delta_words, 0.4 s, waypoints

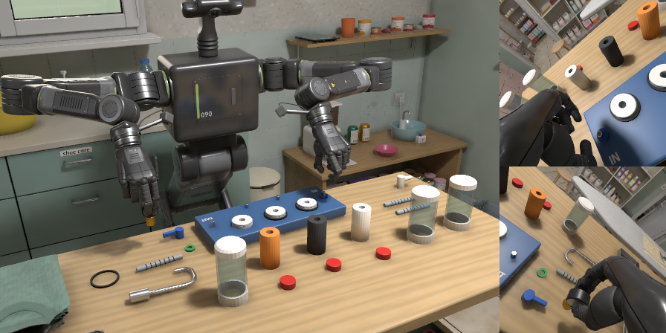R -240 471 910, 0 100 0, 44 0 -90, 10, tips 15 33 124, 24 58 126, 7 58 125, -10 43 56, -22 41 51. L 182 492 1084, 0 100 0, -41 0 91, 17, tips 17 -24 106, 17 -68 107, 6 -44 73, -10 -40 65, -21 -39 59. Camera 576, -1 39 92, 100 3 0

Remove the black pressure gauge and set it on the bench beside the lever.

R left 23 down 44 near 14 tipaway 0 close 10t502521492i498488496m499490496r500500500l500500500 L left 8 down 40 near 5 tipaway 0 open 2t500501501i499497500m500500501r500500502l500500500
